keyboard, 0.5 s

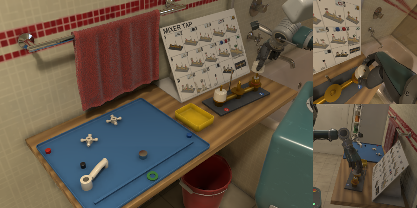R 415 567 1093, -21 97 7, 34 0 94, 39, tips 15 18 124, 24 73 125, 6 73 125, -10 43 56, -22 42 51. Base. Camera 698, 0 57 82, 100 -1 0

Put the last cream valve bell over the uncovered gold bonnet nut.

> f24 w1 x15
